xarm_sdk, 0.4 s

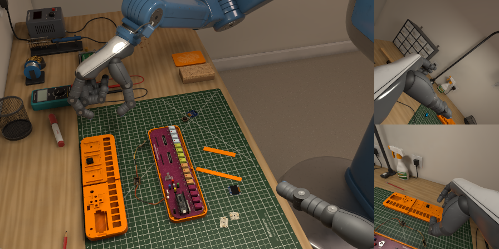R 854 -23 131, 3 42 -91, 100 -2 2, 34, tips 20 27 163, 22 104 162, 9 61 105, -14 59 90, -31 55 84. L 656 471 298, 70 -70 -16, -70 -71 3, 136, tips 21 15 175, 30 -148 177, 6 -149 178, -18 -150 173, -40 -147 146. Camera 831 714 764, -18 -71 -68, -97 25 0
right.set_servo_cartesian([854.0, -23.1, 131.3, 178.5, -24.8, 89.2])
right.set_gripper_position(212)
right.move_thumb(20.5, 27.5, 163.0)
right.move_index(22.3, 104.0, 161.7)
right.move_middle(9.2, 61.5, 104.8)
right.move_ring(-14.0, 58.6, 90.2)
right.move_little(-30.6, 55.3, 83.6)
left.set_servo_cartesian([655.5, 471.2, 297.5, 169.9, -80.8, -34.7])
left.set_gripper_position(850)
left.move_thumb(21.3, 15.4, 175.3)
left.move_index(29.9, -148.4, 177.0)
left.move_middle(5.7, -149.0, 177.9)
left.move_ring(-17.8, -149.9, 172.6)
left.move_little(-39.9, -147.0, 145.9)

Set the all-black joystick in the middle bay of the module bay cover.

right.set_servo_cartesian([834.4, -36.9, 143.8, 179.7, -24.8, 89.4])
right.set_gripper_position(294)
right.move_thumb(22.4, 19.8, 175.7)
right.move_index(21.2, 114.7, 177.7)
right.move_middle(9.3, 61.3, 104.5)
right.move_ring(-14.0, 57.5, 93.1)
right.move_little(-29.7, 55.2, 84.1)
left.set_servo_cartesian([656.1, 471.5, 297.1, 170.2, -80.8, -34.9])
